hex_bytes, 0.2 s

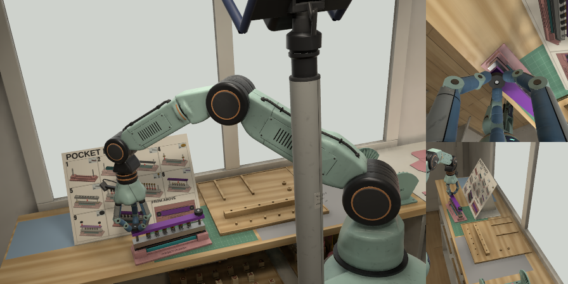R -281 677 1035, -1 100 0, 81 1 59, 22, tips 0 -19 146, 17 9 146, -16 10 146. Base. Camera 787, -3 38 92, 100 7 0

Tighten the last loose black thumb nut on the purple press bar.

8008008007FC80AD49F33800800800800800800800800800800800800
